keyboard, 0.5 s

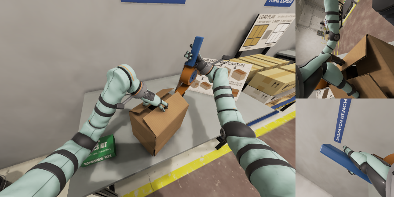R 185 146 495, -82 -48 -30, -34 0 94, 0, tips 55 80 66, 18 36 68, 4 35 61. L 29 322 310, 12 91 41, -96 0 28, 81, tips 11 9 104, 17 -85 106, 3 -88 105. Base. Head 0 33. Camera 566, 0 66 76, 100 0 0

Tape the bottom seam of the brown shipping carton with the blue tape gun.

R> a7 f38 s6 k1 j1 L> f28 thumb 2 -1 1 index 1 -2 0
